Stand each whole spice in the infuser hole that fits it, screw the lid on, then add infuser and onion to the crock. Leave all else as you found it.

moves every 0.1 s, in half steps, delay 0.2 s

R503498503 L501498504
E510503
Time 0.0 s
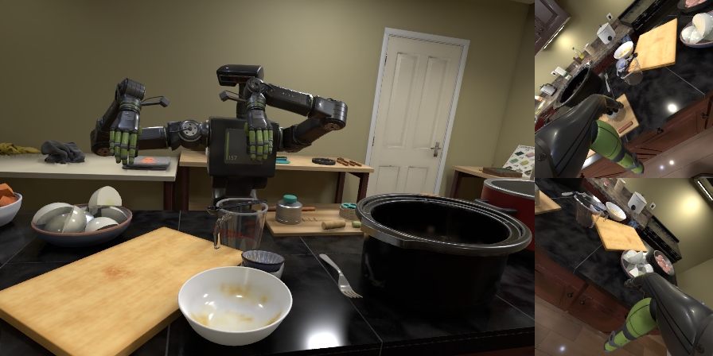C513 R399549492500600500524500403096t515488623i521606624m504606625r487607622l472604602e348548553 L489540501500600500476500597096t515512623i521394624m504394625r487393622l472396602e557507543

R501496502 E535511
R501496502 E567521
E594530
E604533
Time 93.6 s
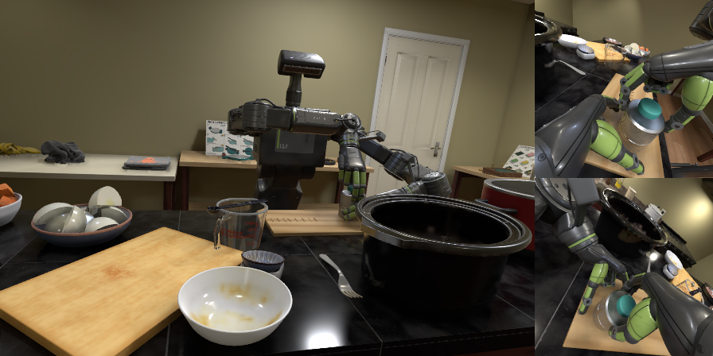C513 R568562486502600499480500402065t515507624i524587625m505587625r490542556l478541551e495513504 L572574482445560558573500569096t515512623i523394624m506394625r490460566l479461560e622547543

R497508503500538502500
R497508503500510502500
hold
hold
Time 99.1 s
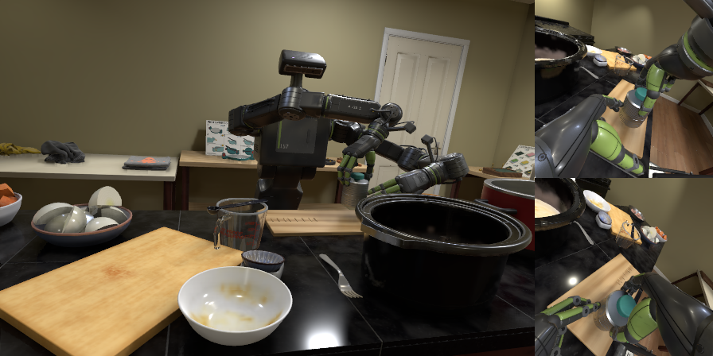C513 R569548486500600499416500445066t513507624i524587626m505587626r490543556l478541551e515497517 L591555492433557548559500581096t515513623i524393624m506394625r491460566l479461560e642541562

R496444499502428499500 L560414543505474505500
R498448500500428498500 L559412546503476507500
R500448502500430500500 L553408547503476507500
R497446503500430500500e445474491 L543408543503480505500
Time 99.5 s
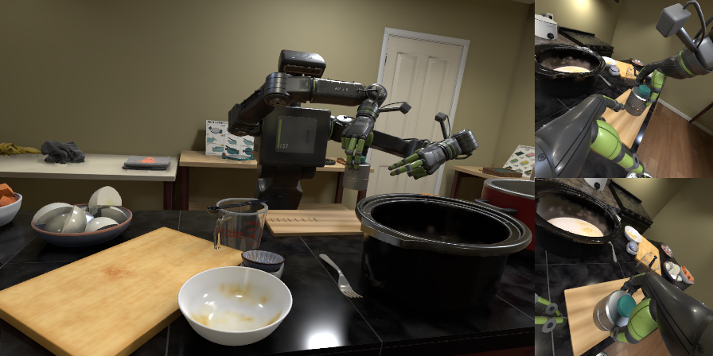C513 R568536486501600501457501410065t512507624i524587626m505587626r490543556l478541551e501488513 L605537501423553535541500591096t515513623i523399626m506394625r491460566l479461560e651535579

R495446503500432500500t500525497i499489499m501487497e443478491 L533414536501484504500
R494448501500438500500e451488491 L516434526501490502500
R496452499500448498500e461494493 L507454516502494500500
R498460500500462498500 L500476508500498500500
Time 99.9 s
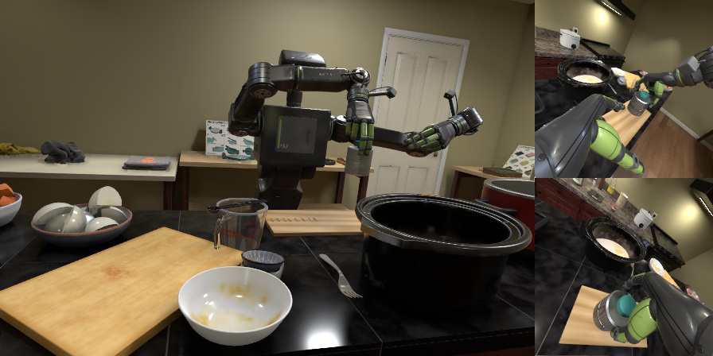C513 R568525486500600501507501400065t510507624i524587625m506587625r490543556l478541551e489484511 L612519509417550525529500596096t515513623i523399626m506394625r491460566l479461560e655528588

R498468501500476500500
R497480503500488500500
hold
hold
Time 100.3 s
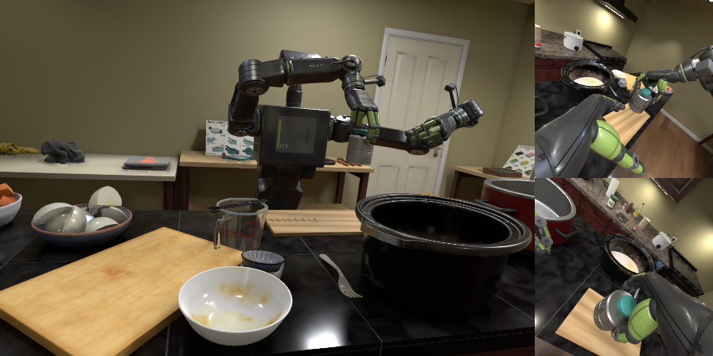C513 R568519486500600501527501404065t509507624i524587625m506588625r490543556l478541551e485483511 L613516510417550524528500596096t515513623i523399626m506394625r491460566l479461560e655527588

hold
hold
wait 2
R495498503
L496498501
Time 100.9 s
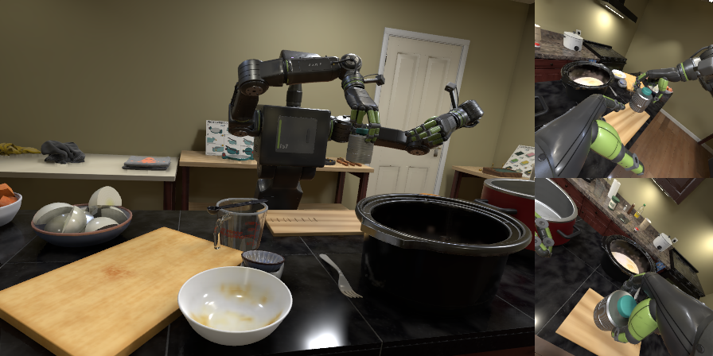C513 R568519486500600501527501404065t509507624i524587625m506588625r490543556l478541551e484483511 L613516510417550524528500596096t515513623i523399626m506394625r491460566l479461560e655527588

hold
hold
hold
hold
B503500503
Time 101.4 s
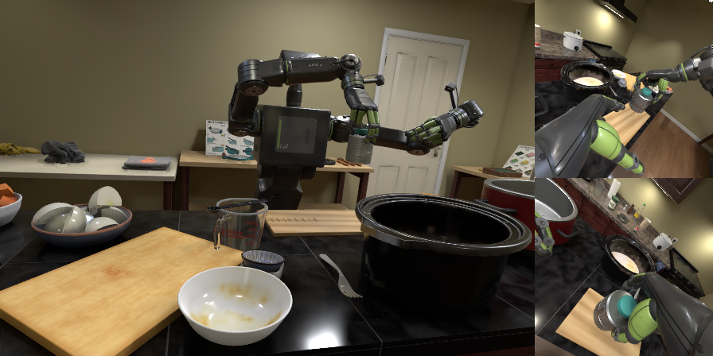C513 R568519486500600501527501404065t509507624i524587625m506588625r490543556l478541551e484483511 L613516509417550524528500596096t515513623i523399626m506394625r491460566l479461560e655527588

B512500511
B524500522
B534501532
B541501539
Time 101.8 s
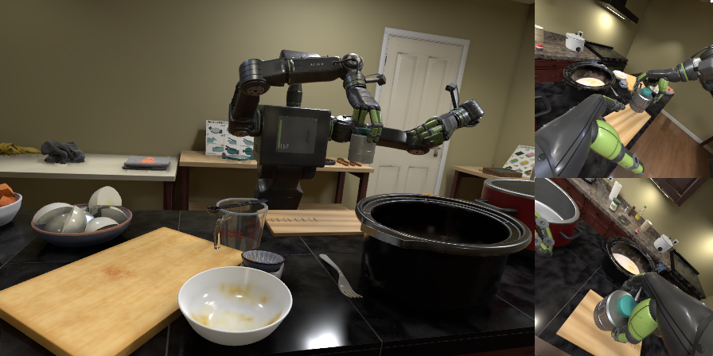C513 R574519483500600500532500405065t509507624i524587625m506588625r490543556l478541551e489483504 L618516508416550520523500597096t515513623i523399626m506394625r491460566l479461560e656528587

B545501541
B543501540
B537501535
R492490514 B528501527
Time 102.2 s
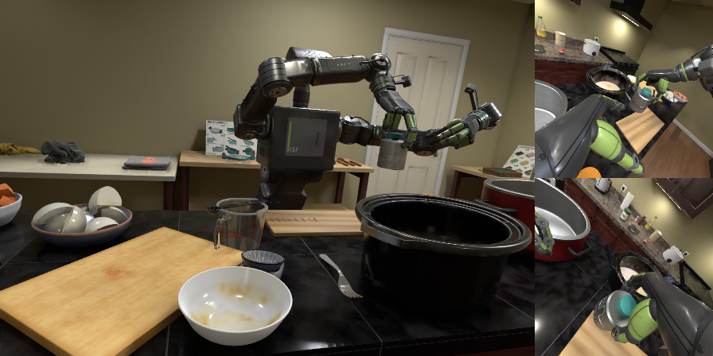C513 R593520470500600501542501409065t509507624i524587625m506588625r490543556l478541551e506483483 L633517500414550511513500599096t515512623i523399626m506394625r491460566l479461560e662528586

B517501516
R491492509
hold
hold
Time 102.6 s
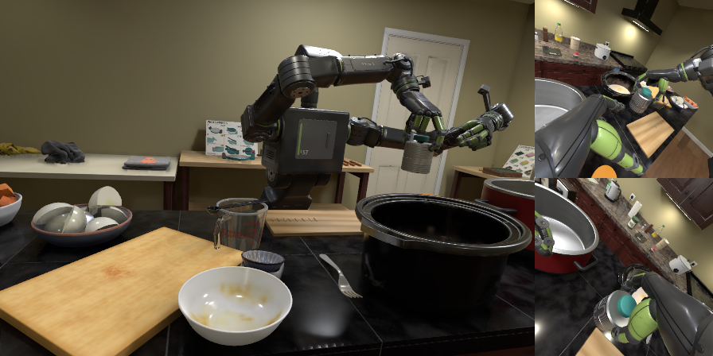C513 R602519467500600501547501412065t509507624i524587625m506588625r490543556l478541551e514482474 L641516500414550506507500600096t515512623i523399626m506394625r491460566l479461560e665527587

hold
hold
hold
hold
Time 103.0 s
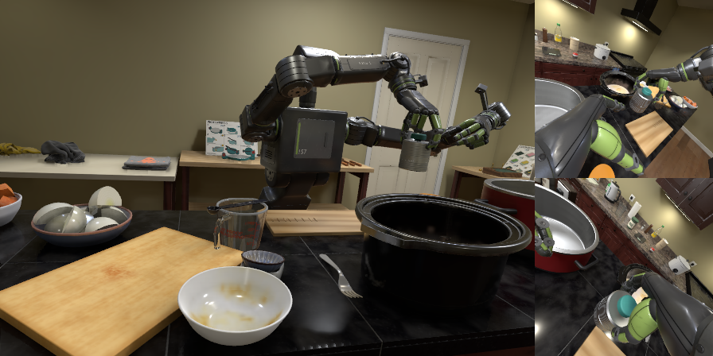C513 R601519468500600501547501412065t509507624i524587625m506588625r490543556l478541551e514483475 L640516500414550507508500600096t515512623i523399626m506394625r491460566l479461560e665528586

hold
hold
hold
hold
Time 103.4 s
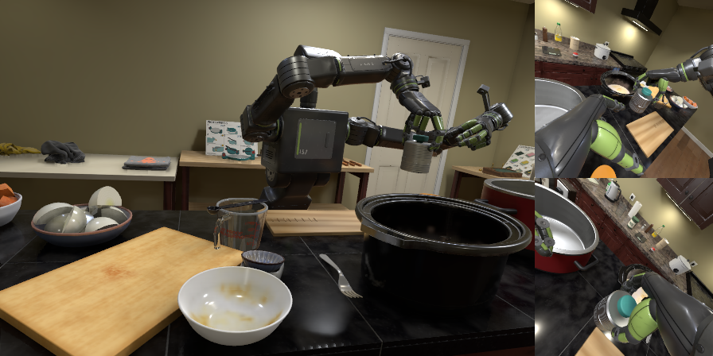C513 R601519468500600501547501412065t509507624i524587625m506588625r490543556l478541551e514483475 L640516500414550506508500600096t515512623i523399626m506394625r491460566l479461560e665527586

hold
hold
hold
hold
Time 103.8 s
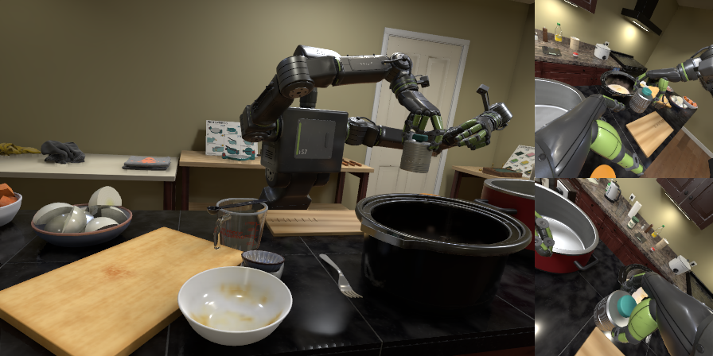C513 R601519468500600501547501412065t509507624i524587625m506588625r490543556l478541551e514483475 L640516500414550507507500600096t515512623i523399626m506394625r491460566l479461560e665528586

R488498483500504500500
R480498462500506500500
R471500440500510500500
R464500426498514499500
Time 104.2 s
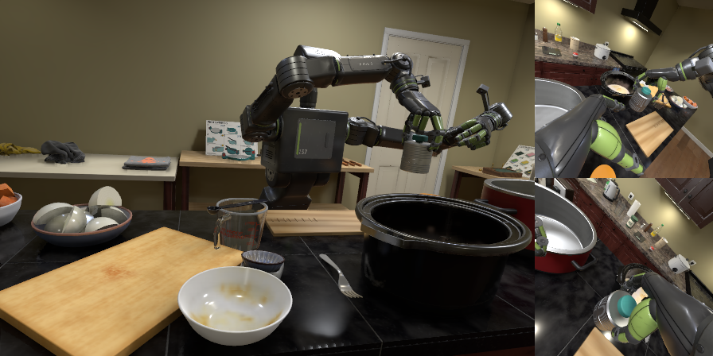C513 R600520464499600501544501410065t509507624i524587625m506588625r490543556l478541551e513484473 L640516500414550506507500600096t515513623i523399626m506394625r491460566l479461560e665527586

R461502418498514499500
R460502415500514500500
R460500415500514500500e483510490
R459498417498514499500e484508492
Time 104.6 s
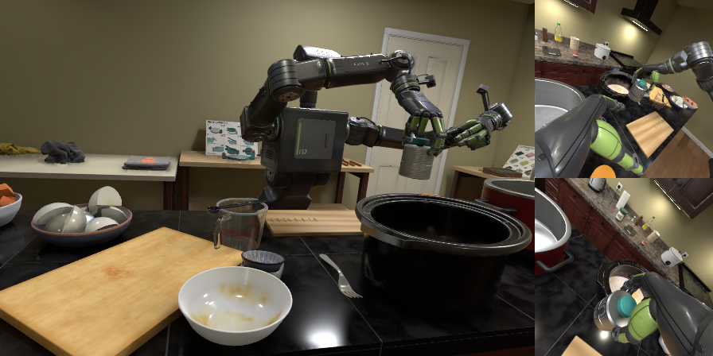C513 R592521446500600501535501406065t509507624i524587625m506588625r490543556l478541551e507487470 L640516500414550506507500600096t515512623i523399626m506394625r491460566l479461560e665527586

R459498417498516499500e490510493
R461498418498516499500e496512494
R462498416498516499500e503512495
R462500416500514500500e511514496
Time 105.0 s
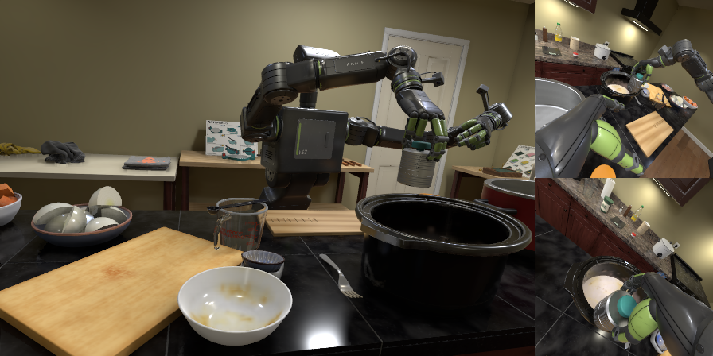C513 R584521427500600500524500403065t509507624i524587625m506588625r490543556l478541551e504489468 L640516500414550506507500600096t515512623i523399626m506394625r491460566l479461560e665528586

R461502418500514500500e514514498
R460504420498514499500e519516498
R462514425498514499500e521520499
R469530435498512499500
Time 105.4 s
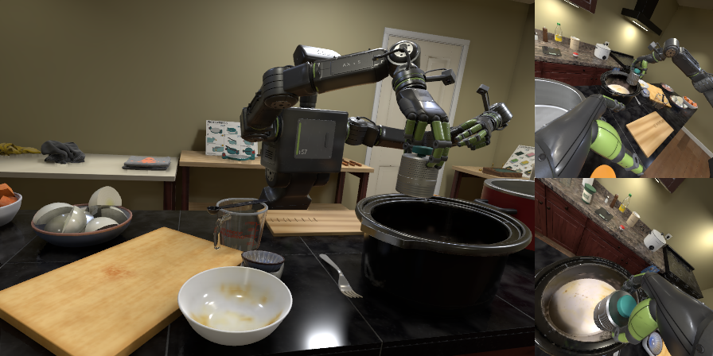C513 R576522408500600501513501401065t509507624i524587625m506588625r490543556l478541551e506492467 L640516500414550506507500600096t515512623i523399626m506394625r491460566l479461560e665527586

R478548457498508499500
R487562476498504499500
R491568491
R495568502t504525498i499489500m500487498
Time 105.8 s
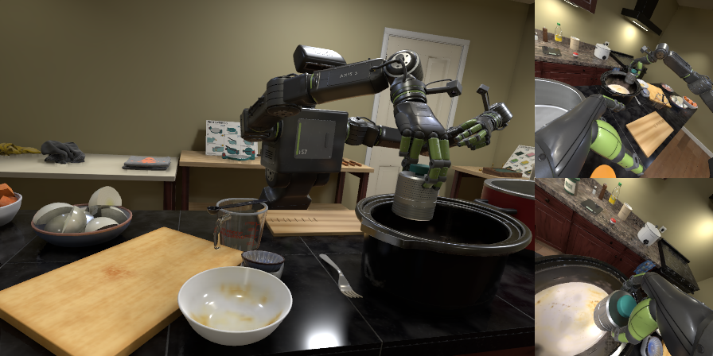C513 R572533397500600500506500400065t509507624i524587625m506588625r490543556l478541551e507498465 L640516500414550506507500600096t515513623i523399626m506394625r491460566l479461560e665527586

R496562505
R497554505e496524494
R496540503e502516496
R496530503e504514497
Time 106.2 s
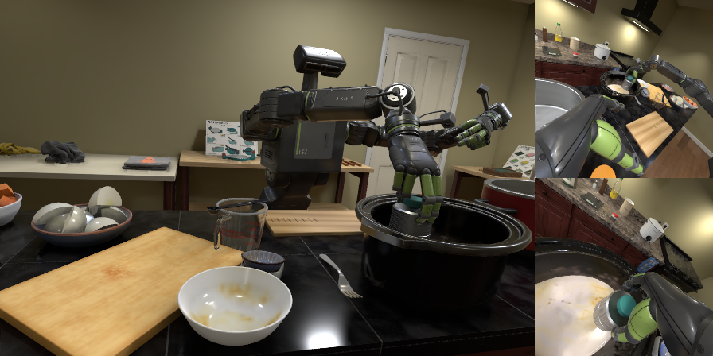C513 R572548397500600500506500400065t510507624i525587625m506588625r490543556l478541551e504505463 L640516500414550506507500600096t515513623i523399626m506394625r491460566l479461560e665527586

R496524503e506514496
R497522501e505516498
R496524503t501525497e505514498
R496524503
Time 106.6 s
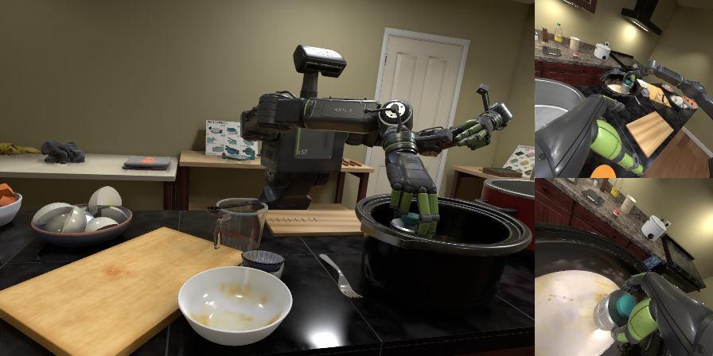C513 R572555397500600500506500400065t511507624i525587625m506588625r490543556l478541551e503508462 L640516500414550506507500600096t515512623i523399626m506394625r491460566l479461560e665527586

R495520502
R495516502
R497514501
R497512501
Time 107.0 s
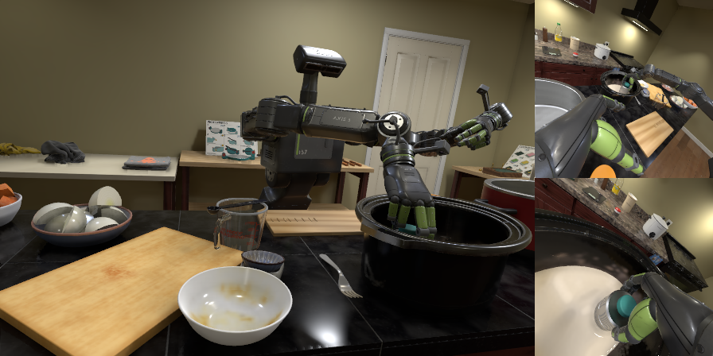C513 R572560397500600500506500400065t509507624i525587625m506588625r490543556l478541551e502510461 L640516500414550506507500600096t515512623i523399626m506394625r491460566l479461560e665528586

R497512501
R496510503
R496504503
hold
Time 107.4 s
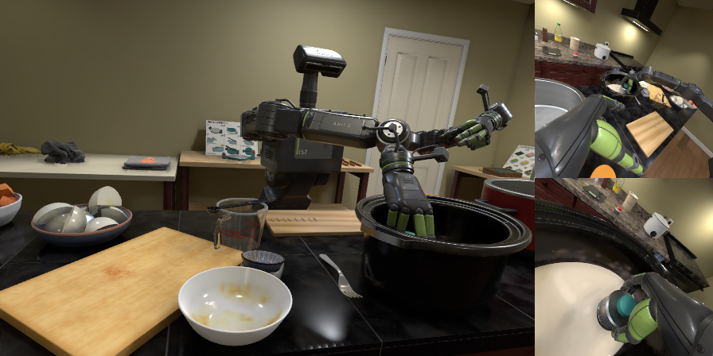C513 R572563396501600500506500400065t509507624i525587625m506588625r490543556l478541551e503512461 L640516500414550506507500600096t515513623i523399626m506394625r491460566l479461560e665528586

Rt504524498
hold
hold
R497496501
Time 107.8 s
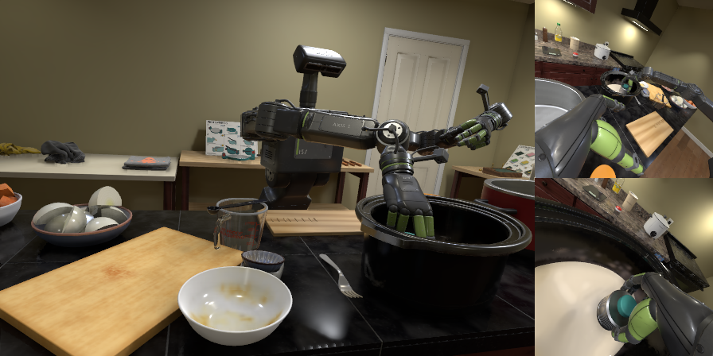C513 R572563397501600500506500400065t509507624i525587625m506588625r490543556l478541551e503512461 L640516500414550506508500600096t515512623i523399626m506394625r491460566l479461560e665528586

hold
hold
hold
hold
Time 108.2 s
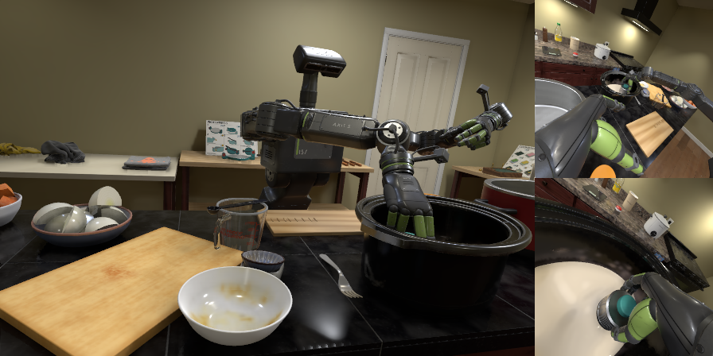C513 R572563396500600500506500400065t510507624i525587625m506588625r490543556l478541551e503512461 L640516500414550507507500600096t515512623i523399626m506394625r491460566l479461560e665528586

hold
hold
hold
Rt502523498
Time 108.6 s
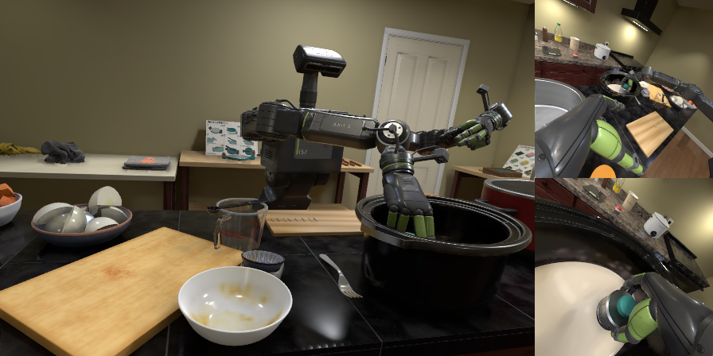C513 R572563396500600500506500400065t510507624i525587625m506588625r490543556l478541551e503512461 L640516500414550506508500600096t515512623i523399626m506394625r491460566l479461560e665528586

Rt501511499i499495500m500494499
Rt500499500i500501500m500501500
R496498503t500498500i500503500m500502500
Rt500496500i500504500m500504500
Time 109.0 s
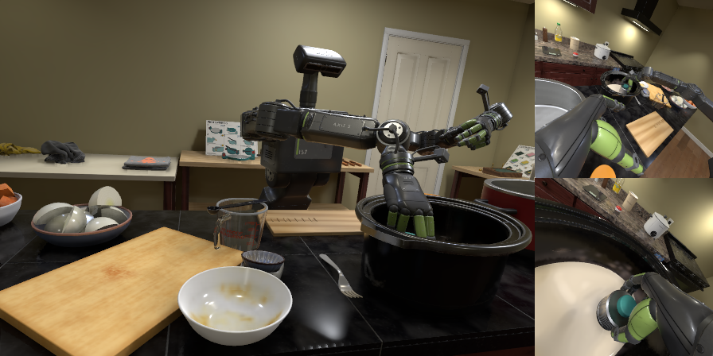C513 R572563396500600500506500400067t510506624i525588625m506588625r490543556l478541551e503512461 L640516500414550506507500600096t515512623i523399626m506394625r491460566l479461560e665528586

Rt502489500i500509500m500511500r500498502l500499501
Rt503490500i499508500r500497504l500499503
Rt504494500m500505500r500498507l501497504
Rl501499505
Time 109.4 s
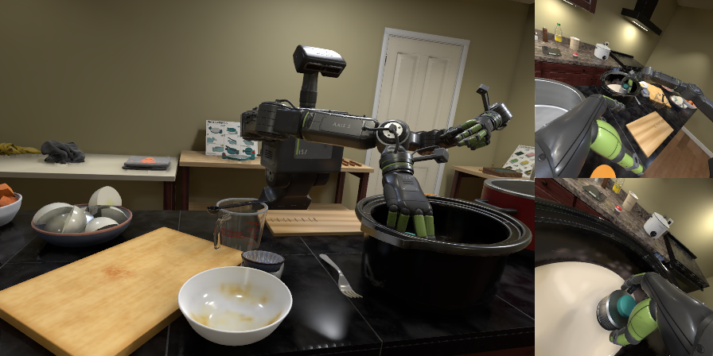C513 R572563397500600500506500400086t511496624i525597625m506598625r490541558l478540552e503512461 L640516500414550506507500600096t515513623i523399626m506394625r491460566l479461560e665528586

R496488503r500500504 L488496492499496502500
R496472503t501500500l500500502 L476494480498486504500
R494448504r500500502l500500502 L462496469498474508500
R493422506r500500502 L451500464497460512500
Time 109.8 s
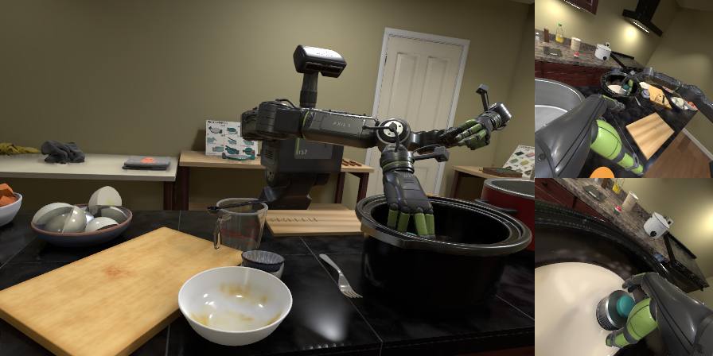C513 R572561397500600500506500400088t514495624i524598625m506599625r490540564l479539557e503511461 L638516498413549502503501600096t515512623i523399626m506394625r491460566l479461560e665528587

R492404512500500496500l501500502 L446504459495452515500
R489398519500498487500e478454505 L445508457492446516500
R485408522501498478500 L450510461491452514500
R483426523502496472500 L456506466493462510500
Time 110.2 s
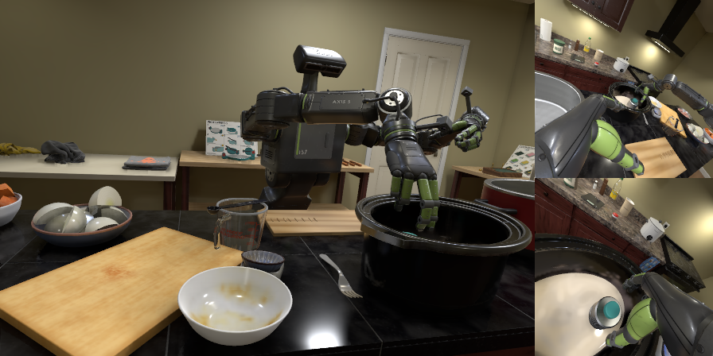C513 R571541399505600500507499400088t514495624i524598625m506598625r490540566l479539559e499502462 L628517487413539471469502595096t515512623i523399626m506394625r491460566l479461560e664527596

R481438522501494470500 L462506467494468508500e503486499
R479440526502494463500 L463506470492474507500
R475438539503494455500 L467506476493480506500
R469442552506492450500 L473506483496486505500
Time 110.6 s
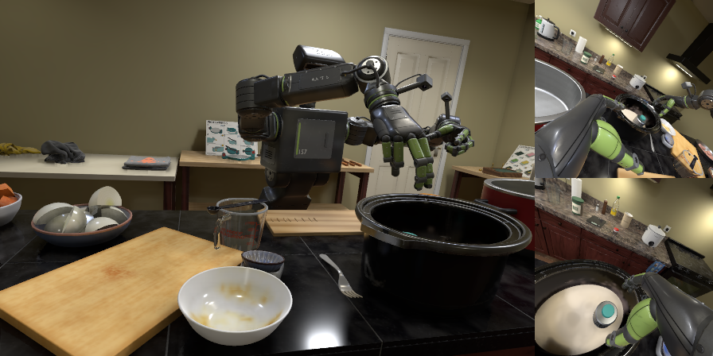C513 R568526404528596501510498401088t514495624i524598625m506598625r490540566l479539559e485499462 L620518479421531448446505584096t515512623i523399626m506394625r491460566l479461560e664525596

R465452561507490448500 L485500493499492502500
R463466565506490445500
R463482569507490446500e397548527
R463494575509490447500e399550537 L500498500
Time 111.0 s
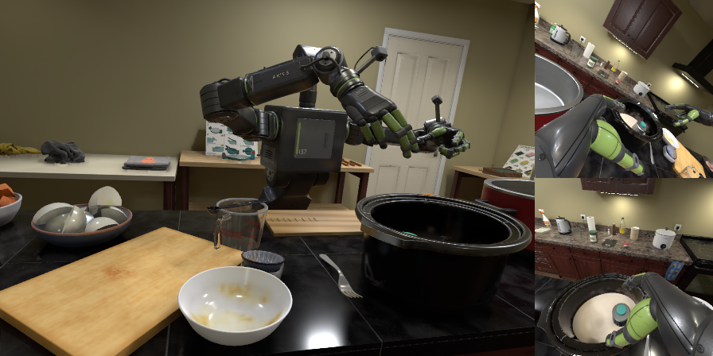C513 R563515416563578507516497401088t515495624i524598625m506598625r490540566l479539559e461506465 L617519476424529442441505581096t515512623i523399626m506394625r491460566l479461560e665526593

R462508582509490447500e401554547
R462518582509490451500e409550553
R463528580510490456500
R472528571507492466500
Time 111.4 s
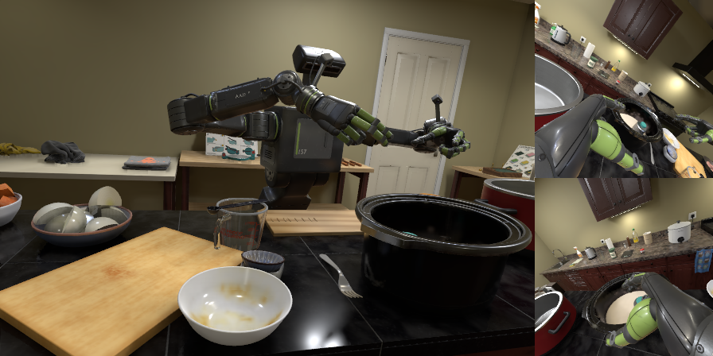C513 R556515434586548516521495402088t515495624i524598625m506598625r490540566l479539559e440517475 L617519476424529442441505581096t515512623i523399626m506394625r491460566l479461560e665526593

R482524553506494478500
R489516533503496488500
R496508514
R500500504501498498500
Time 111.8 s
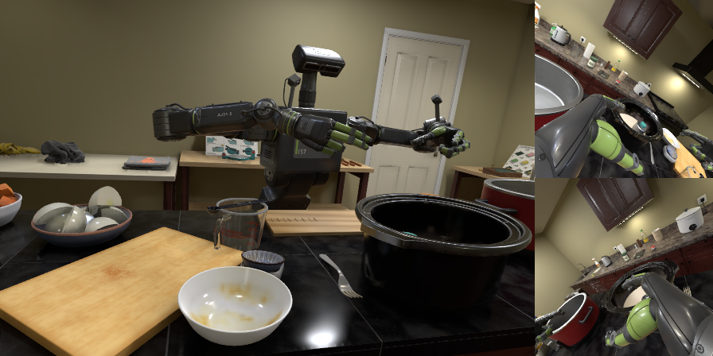C513 R551520446593530521524495403088t515495624i524598625m506598625r490540566l479539559e430522483 L617519476424529442441505581096t515512623i523399626m506394625r491460566l479461560e665526593

hold
hold
hold
hold
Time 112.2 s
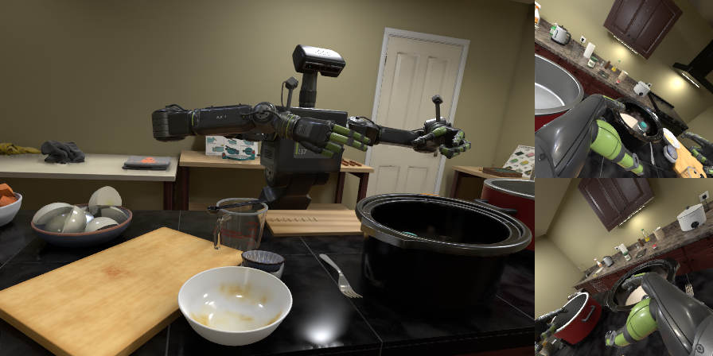C513 R551520446593529522524495403088t515495624i524598625m506598625r490540566l479539559e429522483 L617519476424529442441505581096t515512623i523399626m506394625r491460566l479461560e665526593

R501498503 L500498504
L502498505
hold
hold
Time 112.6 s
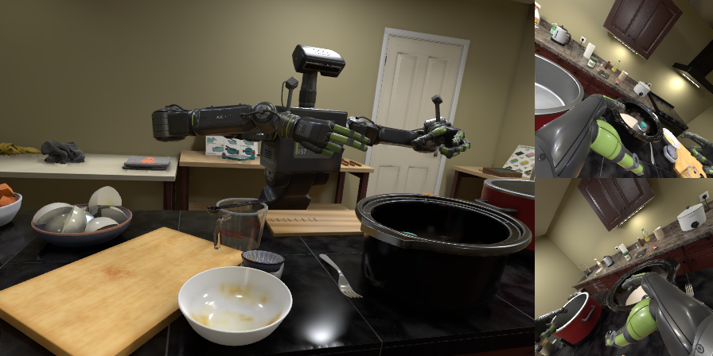C513 R551520446593529522524495403088t515495624i524598625m506598625r490540566l479539559e430522483 L617519476424529442441505581096t515512623i523399626m506394625r491460566l479461560e665526593

hold
B498498496
B493492484
B486484466
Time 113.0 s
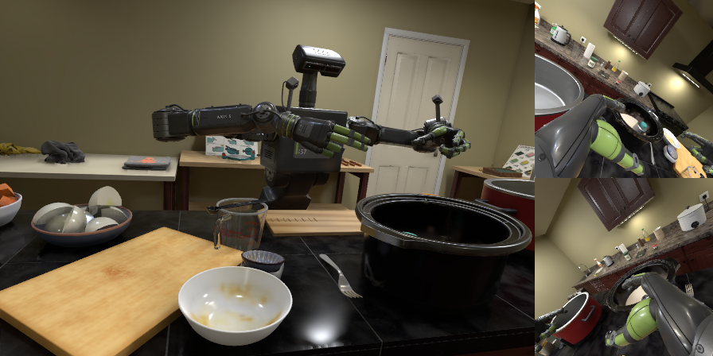C513 R551520446593529522524495403088t515495624i524598625m506598625r490540566l479539559e429522484 L617519476423529443441505581096t515512623i523399626m506394625r491460566l479461560e664526593

B480476451
B476472442
B475471441
B477474448
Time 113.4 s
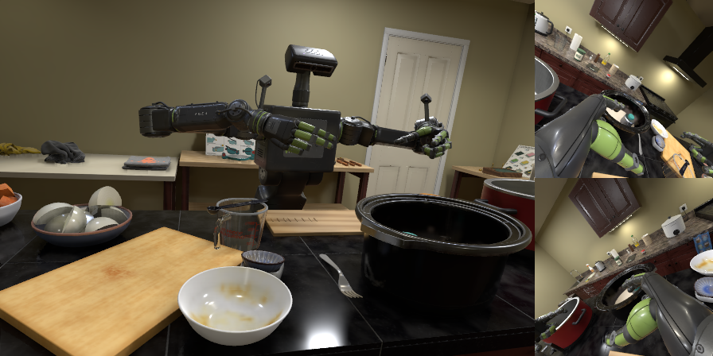C513 R522520448595529509511495401088t515495624i524598625m506598625r490540566l479539559e406522503 L591519469416529454453505588096t515512623i523399626m506394625r491460566l479461560e654526578

B483481461
B491490478
B498497491
B502498491
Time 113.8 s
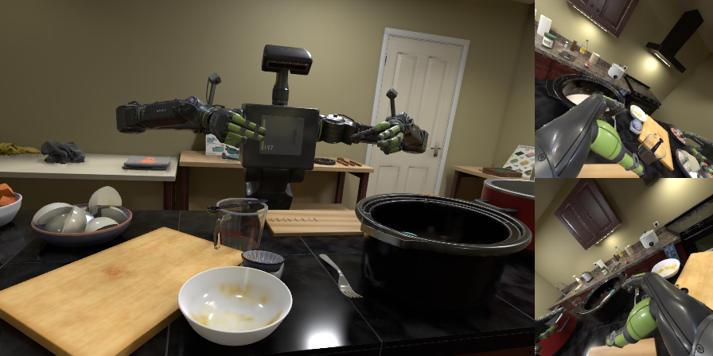C513 R494520454596529497498495400088t515495624i524598625m506598625r490540566l479539559e388522521 L565519467411530464464505593096t515512623i523399626m506394625r491460566l479461560e643526567

B505495482
B507491471
B508487461
B509484453
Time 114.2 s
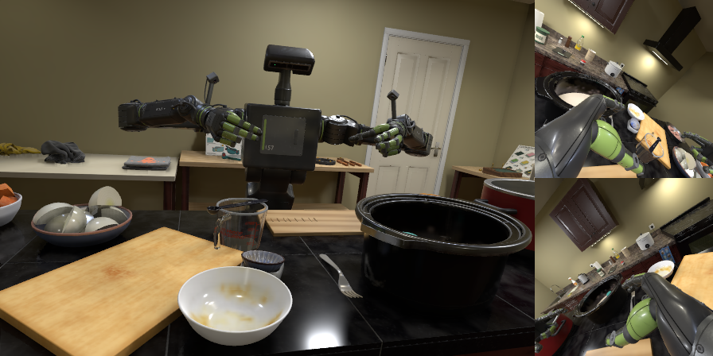C513 R489520452595530492493495400088t515495624i524598625m506598625r490540566l479539559e383522525 L561520461409529469469504595096t515512623i523399626m506394625r491460566l479461560e641526557

B510482445
B511480438
B512478433
B514477428
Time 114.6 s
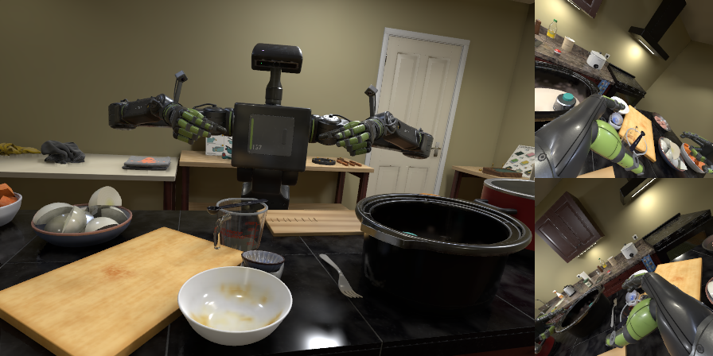C513 R459520452593529476477495403088t515495624i524598625m506598625r490540566l479539559e369522542 L532519449406529484485505599096t515512623i523399626m506394625r491460566l479461560e628526530

B514476424
B514475422
B515474421
B515474421
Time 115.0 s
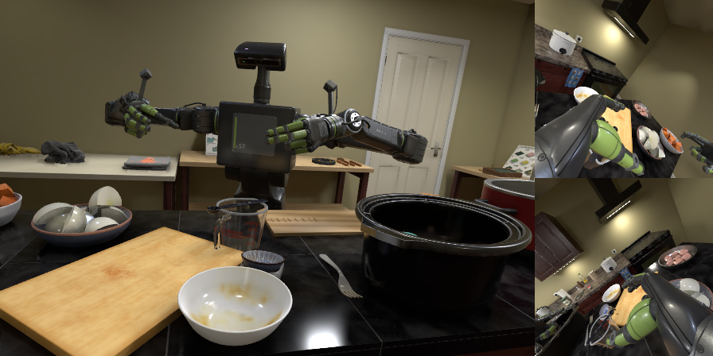C513 R422520459585530456455495411088t515495624i524598625m506598625r490540566l479539559e354522568 L492520439405529506508504600096t515512623i523399626m506394625r491460566l479461560e604526497

B514475423
B513476426
B513477430
B512479435
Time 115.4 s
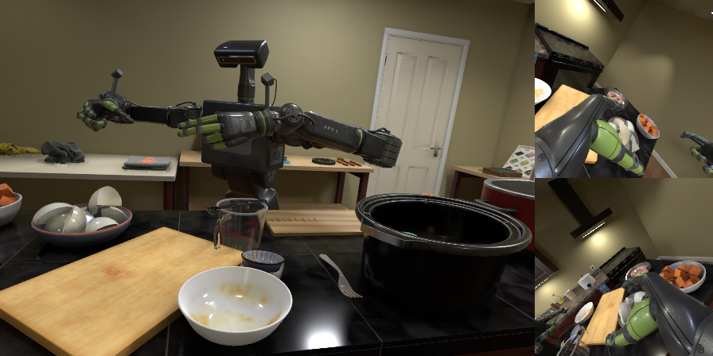C513 R386520476572529437435495424088t515495624i524598625m506598625r490540566l479539559e346522597 L449519440409529529531505595096t515512623i523399626m506394625r491460566l479461560e572526470

B511482442
B510484449
B508487458
B506489467
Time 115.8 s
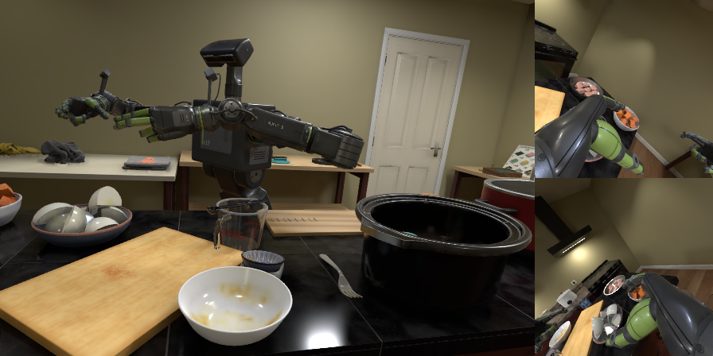C513 R361520494559529425422495437088t515495624i524598625m506598625r490540566l479539559e344522620 L417519448416529545548505588096t515512623i523399626m506394625r491460566l479461560e543526454

B505492476
B503496485
hold
hold
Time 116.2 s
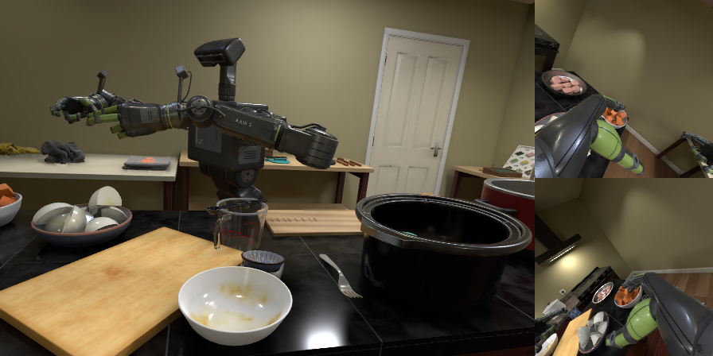C513 R352520504553529420418495443088t515495624i524598625m506598625r490540566l479539559e345522631 L403519453419530551555505583096t515512623i523399626m506394625r491460566l479461560e530526449

hold
hold
hold
R510502487t500498500i500502500m500502500 L502500487499502499500
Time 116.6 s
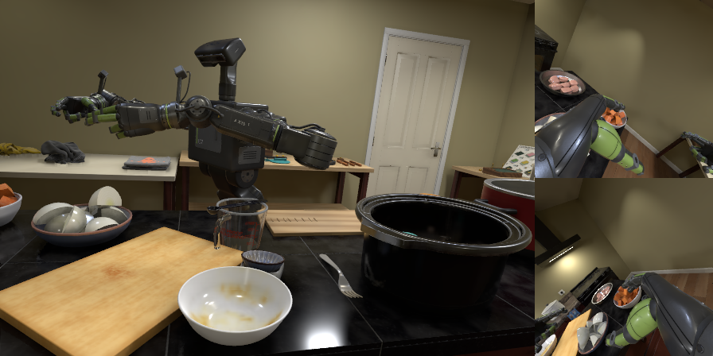C513 R352520503553529420418495443088t515495624i524598625m506598625r490540566l479539559e345522631 L404519452419529551555505583096t515512623i523399626m506394625r491460566l479461560e530526449

R524504468501500501500t501493499i500508499m500508500 L507504470497504497500
R540508444506500506500 L513508448496510496500
R550512425508500506500 L516512431496514493500
R556514414510500507500 L519516420492520491500
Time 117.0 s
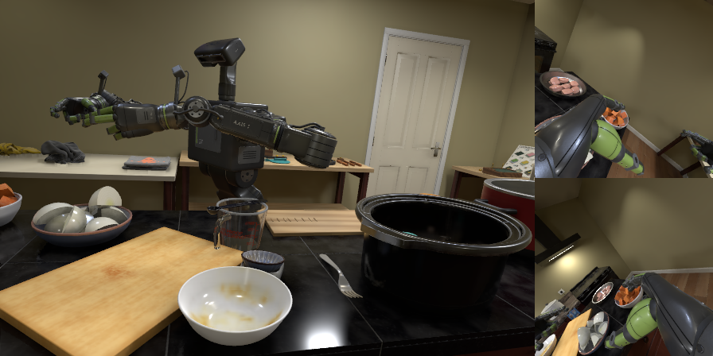C513 R357521497553532421418495443096t515489623i524606624m506605625r490540566l479539559e341524622 L405521446422532554558505581096t515512623i523399626m506394625r491460566l479461560e531526449

R559518411511500509500e481506381 L520518415489524489500
R557520413511500511500e491500380 L520522415487528490500
R559522414511500511500e501500378 L519526417486530491500
R557526416513500510500e511500380 L519532420485528490500
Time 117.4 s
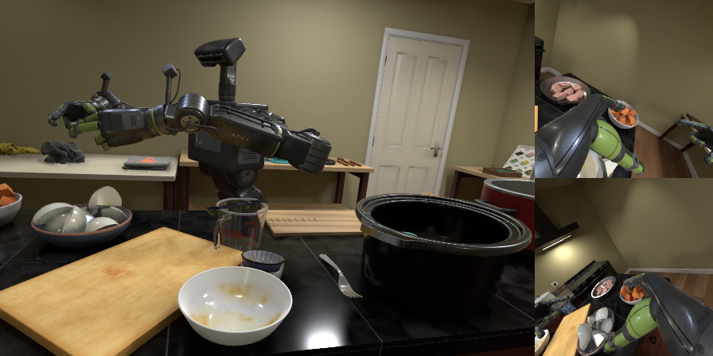C513 R369526477551542425419494442096t515488623i524606624m506606625r490540566l479539559e337525597 L410526427435542564572505569096t515512623i523399626m506394625r491460566l479461560e524530446

R554532416513500510500e519498386 L518538421485526490500
R550538423510500510500 L517544427486524491500
R546546430508500509500 L515550435487522493500
R540556441508500506500 L510554451489516494500
